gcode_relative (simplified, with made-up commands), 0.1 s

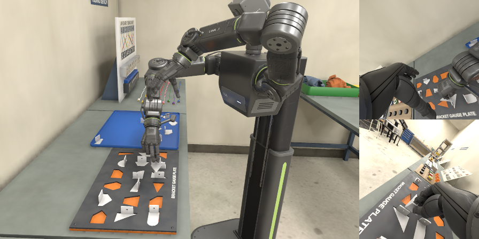R 484 109 85, -3 16 -99, 37 92 13, 0, tips 13 34 105, 21 44 105, 5 46 105, -8 36 47, -18 35 43. L 459 118 324, 0 0 -100, -100 0 0, 81, tips 13 10 103, 18 -89 104, 3 -90 105, -11 -90 102, -24 -88 86. Base. Camera 705 960 571, -32 -88 -35, -94 33 4

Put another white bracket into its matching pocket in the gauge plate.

T1 G91 G1 X0.4 Y7.2 Z-8.0 A0.1 B-0.1 C-0.2 S0.6
